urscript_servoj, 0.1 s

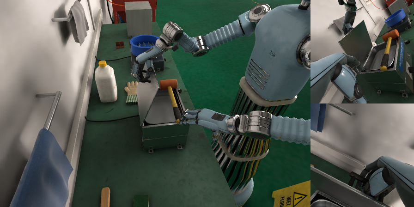R joints 49 24 -21 95 27 -87 44, 624 -61 374, -11 23 -97, 99 0 -11, 0, tips 16 78 125, 24 89 126, 7 91 126, -11 94 123, -28 98 107. L joints 15 86 -33 119 104 -24 -31, 430 214 303, 6 -8 -99, -65 75 -10, 108, tips 16 -23 127, 25 -155 127, 7 -155 127, -12 -156 123, -28 -156 103. Torso joints 592. Camera 681 676 887, -11 -73 -67, -99 15 0
servoj([0.8618, 0.4253, -0.3607, 1.6496, 0.4792, -1.5206, 0.7657]) # right
rq_move(255) # right
set_thumb([0.016, 0.078, 0.125]) # right
set_index([0.024, 0.089, 0.126]) # right
set_middle([0.007, 0.091, 0.126]) # right
set_ring([-0.011, 0.094, 0.123]) # right
set_little([-0.028, 0.098, 0.107]) # right
servoj([0.2660, 1.5065, -0.5689, 2.0741, 1.8110, -0.4256, -0.5429]) # left
rq_move(0) # left
set_thumb([0.016, -0.023, 0.127]) # left
set_index([0.025, -0.155, 0.127]) # left
set_middle([0.007, -0.155, 0.127]) # left
set_ring([-0.012, -0.156, 0.123]) # left
set_little([-0.028, -0.156, 0.103]) # left
set_torso([0.592])

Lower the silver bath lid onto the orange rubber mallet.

servoj([0.7665, 0.4423, -0.3804, 1.8098, 0.4049, -1.5051, 0.8082]) # right
set_thumb([0.017, 0.083, 0.122]) # right
set_index([0.024, 0.086, 0.125]) # right
set_middle([0.007, 0.090, 0.126]) # right
set_little([-0.027, 0.097, 0.106]) # right
servoj([0.2642, 1.5091, -0.5691, 2.0770, 1.8086, -0.4222, -0.5407]) # left
set_index([0.025, -0.155, 0.128]) # left
